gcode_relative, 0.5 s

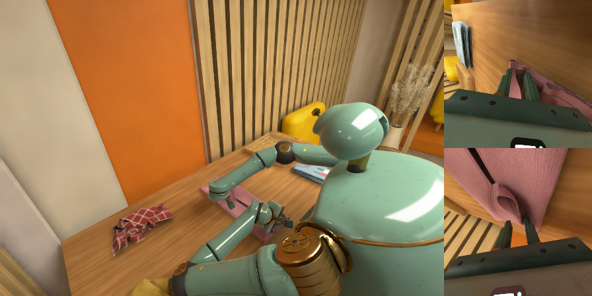R 652 45 799, 59 -42 -69, 0 85 -52, 26. L 349 -31 789, 0 -71 -71, 0 71 -71, 26. Base. Camera 37 504 1477, 67 -55 -50, -66 -75 -6

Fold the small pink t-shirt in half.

T1 G91 G1 X-19.1 Y15.8 Z23.2 A0.0 B0.0 C0.0 S29.9
T2 G91 G1 X-0.2 Y24.5 Z24.0 A0.0 B0.0 C0.0 S30.5
